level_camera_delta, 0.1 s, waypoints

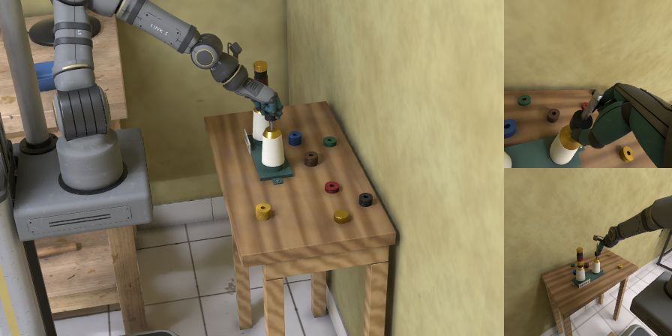R -1 969 1679, 21 93 31, 83 0 -55, 14, tips 13 21 104, 13 57 105, 5 38 53. Base. Camera 1129, -2 55 83, 100 5 0

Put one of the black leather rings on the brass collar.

R500527500500500500486t501514496i502486496m500500500 B500500500
